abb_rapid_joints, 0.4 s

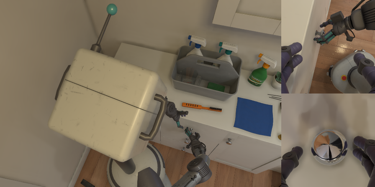R joints 83 -12 25 61 -78 22 -38, 390 102 663, 30 75 -59, -63 62 47, 54, tips 0 -33 96, 8 32 96, -8 32 97. L joints 156 16 11 133 35 1 18, 321 124 867, 41 -30 -86, -59 -81 0, 55, tips 0 34 96, 8 -33 97, -8 -33 97. Torso joints 213. Camera 15 -192 1973, 15 45 -88, 90 -44 -7
T_ROB_R: MoveAbsJ [82.6,-11.5,24.6,60.8,-78.3,22.3,-38.1], vmax, fine, tool0;
T_ROB_R: g_MoveTo 54.3;
T_ROB_R: Set_thumb [0.0,-33.5,96.1];
T_ROB_R: Set_index [7.6,32.1,96.4];
T_ROB_R: Set_middle [-7.6,32.1,97.3];
T_ROB_L: MoveAbsJ [155.6,15.6,10.8,133.2,35.3,1.3,18.0], vmax, fine, tool0;
T_ROB_L: g_MoveTo 55.4;
T_ROB_L: Set_thumb [0.0,33.7,95.7];
T_ROB_L: Set_index [7.6,-32.8,96.6];
T_ROB_L: Set_middle [-7.6,-33.1,96.7];
Set_torso [212.9];

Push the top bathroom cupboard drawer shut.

T_ROB_R: MoveAbsJ [80.3,-14.9,22.0,52.9,-86.5,22.1,-25.7], vmax, fine, tool0;
T_ROB_R: g_MoveTo 53.7;
T_ROB_R: Set_thumb [0.0,-33.2,95.5];
T_ROB_R: Set_index [7.6,31.8,96.5];
T_ROB_R: Set_middle [-7.6,31.5,96.5];
T_ROB_L: MoveAbsJ [155.5,15.7,10.7,133.1,35.2,1.2,17.9], vmax, fine, tool0;
T_ROB_L: g_MoveTo 55.7;
T_ROB_L: Set_index [7.6,-32.3,96.6];
T_ROB_L: Set_middle [-7.6,-32.5,96.6];
